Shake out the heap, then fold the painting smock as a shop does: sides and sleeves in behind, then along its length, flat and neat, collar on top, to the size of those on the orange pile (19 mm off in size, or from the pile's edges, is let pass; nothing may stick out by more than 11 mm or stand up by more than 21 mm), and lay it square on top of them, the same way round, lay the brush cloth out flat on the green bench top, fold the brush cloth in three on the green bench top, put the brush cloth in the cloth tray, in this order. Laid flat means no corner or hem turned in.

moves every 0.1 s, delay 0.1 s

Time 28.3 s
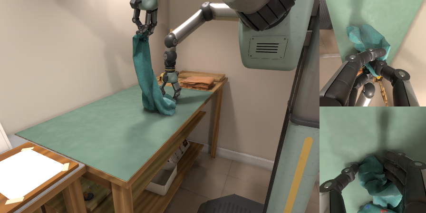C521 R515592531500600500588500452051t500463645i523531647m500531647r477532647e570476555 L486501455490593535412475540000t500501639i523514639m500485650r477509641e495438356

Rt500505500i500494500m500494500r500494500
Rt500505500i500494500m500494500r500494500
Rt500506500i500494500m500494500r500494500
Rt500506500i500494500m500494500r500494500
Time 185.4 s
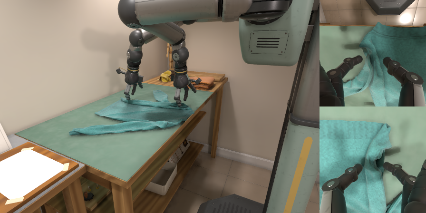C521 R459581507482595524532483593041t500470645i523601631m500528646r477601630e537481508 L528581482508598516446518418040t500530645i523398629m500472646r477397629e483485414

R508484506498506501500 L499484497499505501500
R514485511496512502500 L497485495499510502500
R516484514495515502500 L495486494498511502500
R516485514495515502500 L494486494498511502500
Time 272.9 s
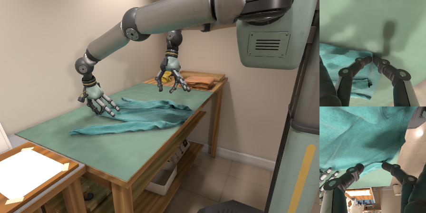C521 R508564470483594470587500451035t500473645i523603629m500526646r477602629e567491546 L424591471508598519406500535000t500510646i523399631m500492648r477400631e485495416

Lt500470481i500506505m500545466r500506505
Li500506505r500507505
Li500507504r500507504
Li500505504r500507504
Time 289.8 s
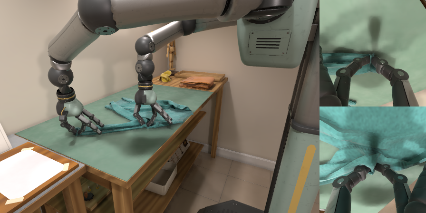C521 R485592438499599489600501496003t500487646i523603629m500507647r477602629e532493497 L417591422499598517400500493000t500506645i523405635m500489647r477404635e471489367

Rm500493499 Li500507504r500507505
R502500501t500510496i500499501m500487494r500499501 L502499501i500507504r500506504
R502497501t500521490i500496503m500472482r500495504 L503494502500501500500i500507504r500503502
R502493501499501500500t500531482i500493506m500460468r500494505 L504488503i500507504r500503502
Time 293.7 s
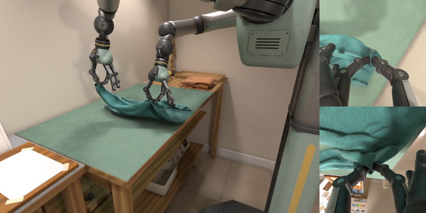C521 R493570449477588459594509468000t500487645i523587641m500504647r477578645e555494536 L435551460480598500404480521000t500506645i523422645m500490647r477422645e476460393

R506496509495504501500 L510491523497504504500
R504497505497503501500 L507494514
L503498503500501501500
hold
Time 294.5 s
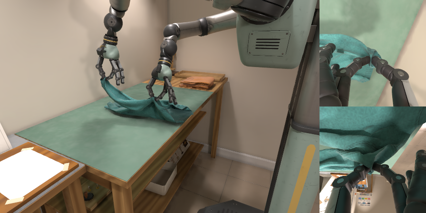C521 R496569453474585454592508462000t500487645i523587641m500504647r477578645e562496542 L438548469475597498407476527000t500506645i523422645m500490647r477422645e481457404

hold
L501499499
hold
R503501503499501500500 L503502507501501499500
R505502508497502500500 L505506517503503498500
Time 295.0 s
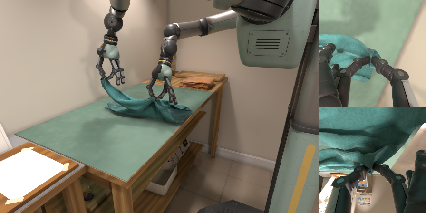C521 R496568453474585454592508462000t500487645i523587641m500504647r477578645e562496542 L438548469475597498407476527000t500506645i523422645m500490647r477422645e481457404

R507502512496502500500 L507508524504503498500
R508502514496502500500 L508508526505503499500
R508503513496503500500 L507508525505504499500
R507503512496503500500 L506508524505504498500
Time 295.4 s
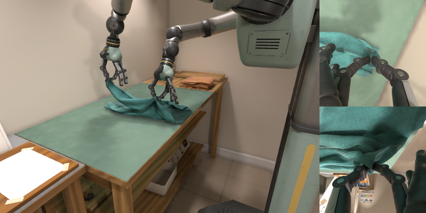C521 R498570458472582451591506459000t500487645i523587641m500504647r477578645e568498546 L441551479478597504407478530000t500506645i523422645m500490647r477422645e482461408

R507502512496503500500 L506509523505503498500
R507502512496503500500 L507509523505503498500
R507504512496503500500e515501507 L507510520505503498500
R508507512497502499500 L506512518506503498500
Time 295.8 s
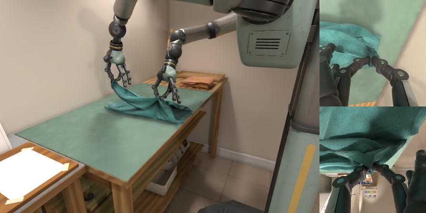C521 R501571463470579447589503454000t500487645i523587641m500504647r477578645e577500550 L443556490481597512408478533000t500506645i523422645m500490647r477422645e484466414

R508509511498502499500 L505514517507502498500
R507508511498503499500 L505516516507501498500
R506507511498503498500 L506516516506502498500
R506507511498503498500 L506515516506502498500
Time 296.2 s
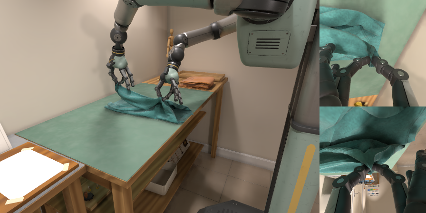C521 R504575469469578445587500451000t500487645i523587641m500504646r477578645e584501553 L446562498485597521408479534000t500506645i523422645m500490647r477422645e484471416

R507508512498503499500 L506514515506502498500
R507508512498502499500 L505513515507502498500
R504505509 L504509510505501498500
R501501503500501500500 L502504503
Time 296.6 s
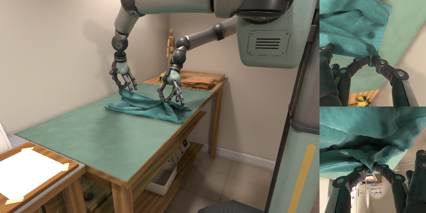C521 R507578474469576444585496448000t500487645i523587641m500504646r477578645e589502555 L448569506489595530409479535000t500506645i523422645m500490647r477422645e485478418

hold
R501499498
hold
hold
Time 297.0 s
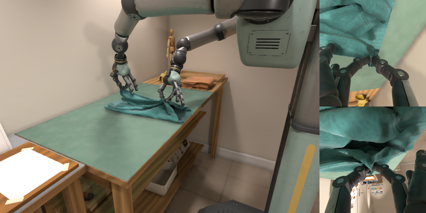C521 R507579475468576444585496447000t500487645i523587641m500504646r477578645e590503555 L448570507490594532408479534000t500506645i523422645m500490647r477422645e485479419

L500498498
R499499498 L499499497
hold
L501499497
hold
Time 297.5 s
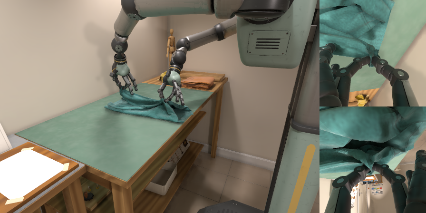C521 R507579475468576444585496447000t500487645i523587641m500504646r477578645e590503555 L448570507490594532408479534000t500506645i523422645m500490647r477422645e485479418

hold
hold
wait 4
R499500494 L502501499501500499500
R498501489501499500500 L502504499502500498500
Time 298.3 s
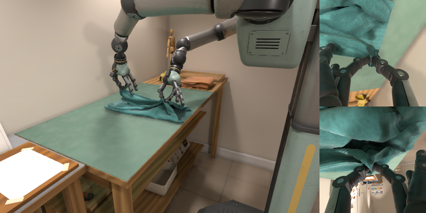C521 R507579475468576444585496447000t500487645i523587641m500504646r477578645e590503555 L448570507490594532408479534000t500506645i523422645m500490647r477422645e485479418

R497501488502499500500 L502505499502500498500
R497501488502499500500 L502505499502501498500
R498501488 L503504499501501498500
R499500488501499500500 L504504499501500498500
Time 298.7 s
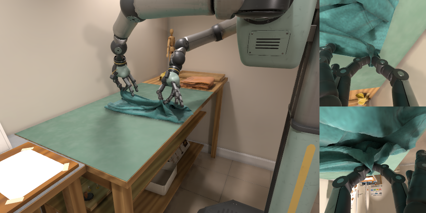C521 R505579471469577445585497448000t500487645i523587641m500504646r477578645e586504553 L449572507493594534408481534000t500506645i523422645m500490647r477422645e484481417

R499500488502499500500 L504504499502500498500
R498501489 L503504499502500498500
R499503494502500500500 L503506501502501498500
R500505499502500499500 L504507504502501498500
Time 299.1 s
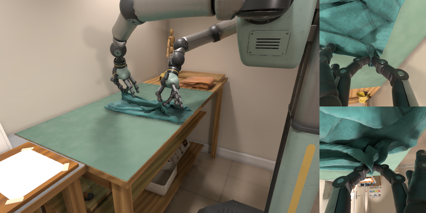C521 R504580467470579446586498449000t500487645i523587641m500504647r477578645e582505551 L450574508496593536408483534000t500506645i523422645m500490647r477422645e484483417

R501506501502500499500 L504508505502500499500
R502506502502500499500 L504508506503500499500
R502506502502500499500 L504508505503500498500
R502506502502500499500 L503507504503500498500
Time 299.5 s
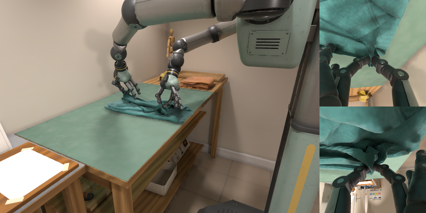C521 R504583467471581448586498449000t500487645i523587641m500504647r477578645e580505550 L451578511499592539407484534000t500506645i523422645m500490647r477422645e485487418

R502506501502500499500 L503508505503500498500
R502506501502500499500 L503508504i500500501
R501503501 L502504502501500500500
L501500499501500500500
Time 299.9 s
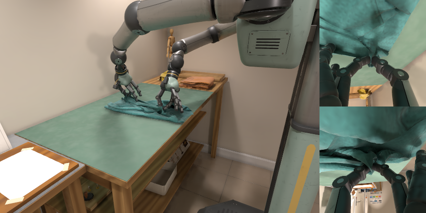C521 R505586468472582451586498449000t500487645i523587641m500504647r477578645e580506550 L452582513502591542407486534000t500506645i523422644m500490647r477422645e487491420

L501499498
hold
Rt500531482m500460469 Lt500471481m500542470
Rt500522488i500504497m500471480r500507497 Lt500481488i500494497m500532481r500493497
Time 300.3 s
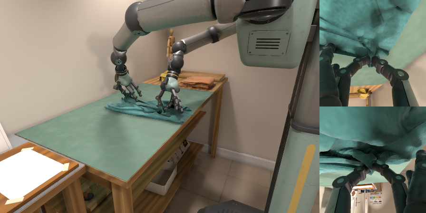C521 R505586468472583451586499449000t500487645i523587641m500504647r477578645e580506550 L452583513502590543407486534000t500506645i523422645m500490647r477422645e487491420

Rt500503496i500507495m500497495r500514492 Lt500502496i500483490m500508494r500486493
Rt500490499i500513490m500516500r500519489 Lt500517500i500482489m500490500r500482489
Rt500487500i500513490m500519500 Lt500519500i500485490m500486500
Rt500486501m500520502r500512491 Lt500519501i500486489m500484502r500487491
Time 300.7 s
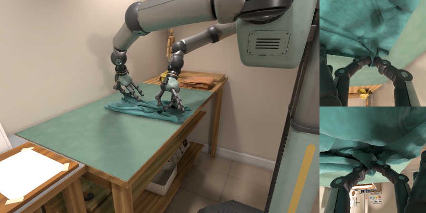C521 R505586468472583451586499449008t500484644i523596635m500510645r477593637e580506550 L452583513502590543407486534008t500513644i523407637m500487645r477408637e487491420

Rt500492501m500510501r500507494 Lt500509500i500492493m500492501r500492494
Rt500497500m500503500 Lt500503500m500498500
Rm500499500 Li500499499r500497498
Rt500501500
hold
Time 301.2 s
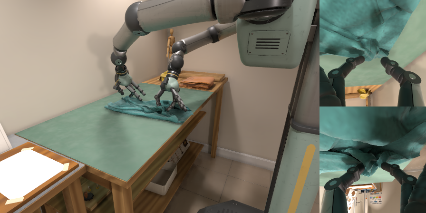C521 R505586468472583451586499449032t500475645i523602629m500524646r477602630e580506550 L452583513502590543407486534031t500525645i523397629m500476647r477398630e487491420

hold
hold
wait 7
R502493501502500499500 L501493497499500500500
R503487503503500498500 L502487496498500500500
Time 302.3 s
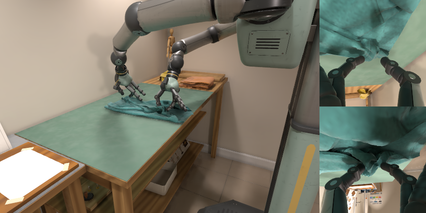C521 R505586468472583451586499449030t500475645i523602629m500523646r477602629e580506550 L452583513502590543407486534031t500525645i523397629m500476647r477398630e487491420

R503485504503500499500 L502484495498500501500
R504485504503500499500 L502484495498500501500
R505485504503500498500e496486502 L502484495498501500500
R503484505503500498500 L501484493497501500500
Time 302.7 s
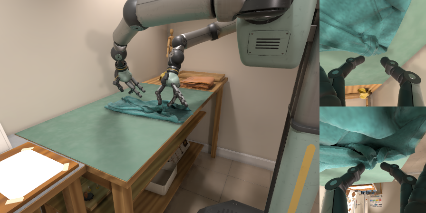C521 R506580470474585455586499449030t500475645i523602629m500523646r477602629e579501551 L453577512501592540407486534031t500525645i523397629m500476647r477398630e485487419

R503482512506499496500 L498483482495499501500e496482496
R502480520510499494500 L495481470494498501500
R502478523512499494500 L493480463493498500500
R502478523513499493500 L493481462493499500500
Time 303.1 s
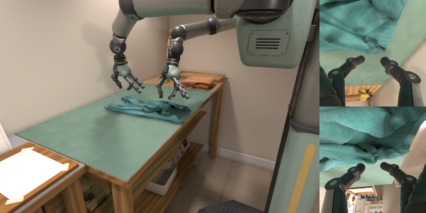C521 R507574475478589460586499449030t500475645i523602629m500523646r477602629e576493551 L452571507500594535407487534031t500525645i523397629m500476647r477398630e483479415

R502478523513499493500e484469493 L494482463493499501500
R503479522512499493500 L495482464493498500500
R503479523513499493500e484456490 L496481464492498500500
R503480523513499493500e484449485 L496482464492498501500
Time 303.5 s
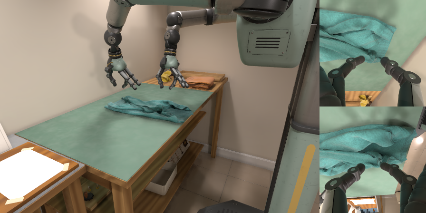C521 R508563488489597480587500450030t500475645i523602629m500523646r477602629e571480549 L448562489498597524406490533031t500525645i523397629m500476647r477398630e478470405

R501477524513499494500e486451482 L496481464493498501500
R502479521511499494500e488459482 L496482466493499500500
R501486513507500496500 L497487478
R501496504
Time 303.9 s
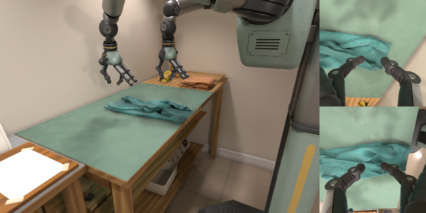C521 R509554499498600497588500452030t500475645i523602629m500523646r477602629e565459543 L446554474497599513405493532031t500525645i523397629m500476647r477398630e477463398

hold
hold
hold
hold
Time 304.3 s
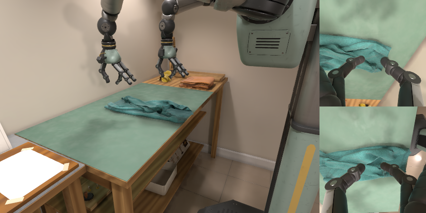C521 R509554500500600499587500451030t500475645i523602629m500523646r477602629e565458542 L445553472497599512405493532031t500525645i523397629m500476647r477398630e477462397

hold
hold
hold
hold
Rt500510502i500488509m500497502r500488509
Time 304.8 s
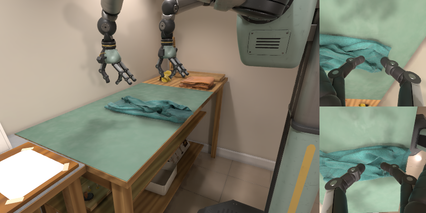C521 R509554500500600500587500452030t500475645i523602629m500523646r477602629e565458542 L445553472497599512405493532031t500525645i523397629m500476647r477398630e477462397

Rt500529501i500460523m500494506r500459524
Rt500549494i500431527m500490508r500431527
Rt500553485i500423518m500487506r500423518
Rt500541484i500444507m500490503r500445507
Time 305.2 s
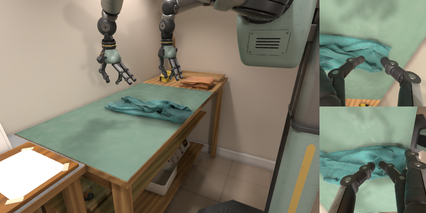C521 R509554500500600500587500452000t500504647i523558654m500519654r477557654e565458542 L445553472497599512405493532031t500525645i523397629m500476647r477398630e477462397

Ri500470500
Rt500518489i500484498m500491499r500484498
Rt500513492i500468488m500460489r500460484
Rt500506493i500432435m500419435r500431426
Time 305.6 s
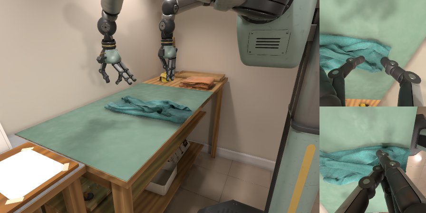C521 R509554500500600500587500452000t500519644i523513656m500530658r477513656e565458542 L445553472497599512405493532031t500525645i523397629m500476647r477398630e477462397

Rt500496493i500454383m500434379r500460376
Rt500493491i500503380m500465365r500513380
Rt500498490i500541420m500478366
Rt500505489i500537470
